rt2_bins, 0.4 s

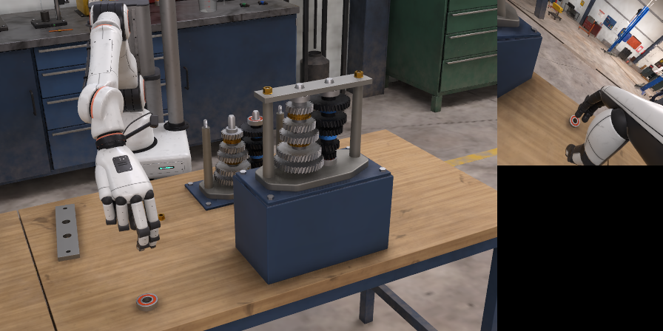R 807 32 933, -2 0 -100, 96 29 -2, 64, tips 22 23 176, 34 109 178, 9 109 178, -14 57 93, -30 55 84. Base. Camera 2081 89 1676, -90 13 -43, 16 99 -2

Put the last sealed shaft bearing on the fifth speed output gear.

0 178 128 93 129 128 126 135 128 128 128 128 128 128 128 128 128 128 128 128 128 128 128 128 128 128
